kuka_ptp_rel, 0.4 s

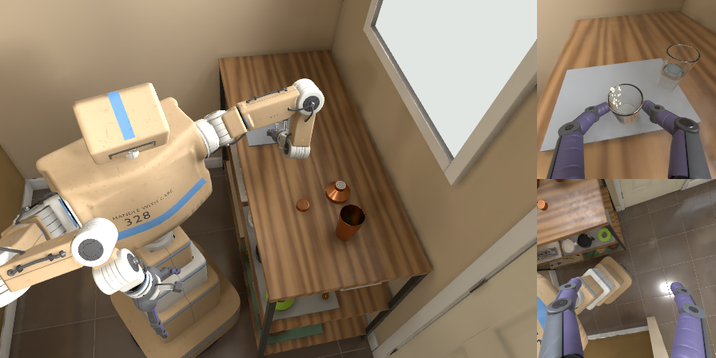R joints 135 24 -93 91 -84 40 -148, 385 -127 1216, 11 28 -95, 70 -71 -13, 126, tips 0 -74 146, 0 74 147. L joints -46 116 -25 123 -70 -16 7, -46 640 927, -65 48 -59, 59 80 0, 44, tips 0 30 146, 0 -30 147. Torso joints 524. Base. Camera 748 -218 2182, -41 42 -81, 65 76 7

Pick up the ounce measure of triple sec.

L: PTP_REL {A1 0.15, A2 0.08, A3 -0.13, A4 0.04, A5 0.03, A6 0.05, A7 -0.04}
L: GRIP(62.4)
L: SET_thumb({thumb_x 0.0, thumb_y 4.2, thumb_z 0.0})
L: SET_index({index_x 0.0, index_y -2.8, index_z 0.1})
